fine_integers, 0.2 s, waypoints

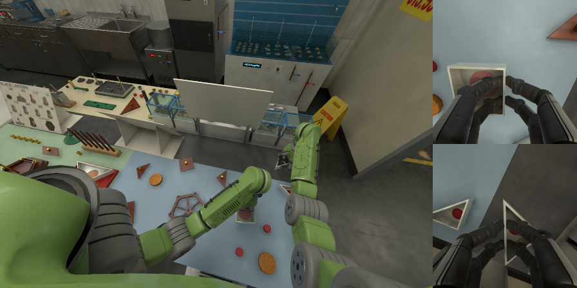R 589 -241 945, 1 0 -100, 87 50 1, 0, tips 18 -6 145, 18 7 146, -18 7 146, -18 -6 146. L 344 -58 937, 1 0 -100, 99 17 1, 0, tips 19 5 145, 18 -7 146, -18 -7 146, -18 6 146. Base. Camera 107 17 1656, 59 15 -79, 24 -97 0
58916,-24097,94451,15691,27169,84,0,1849,-562,14515,1842,678,14601,-1842,674,14582,-1842,-574,14598,34401,-5786,93723,20235,23945,125,0,1850,528,14537,1842,-718,14602,-1842,-695,14599,-1842,557,14553,0,0,0

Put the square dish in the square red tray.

56532,-23744,94762,13545,28387,-1,7,1849,2227,12626,1842,-3598,11178,-1842,-3418,11397,-1842,3625,11298,34629,-4791,94172,19103,24942,19,0,1849,-2332,12566,1842,3427,11375,-1842,3528,11284,-1842,-3431,11371,1,-4,0
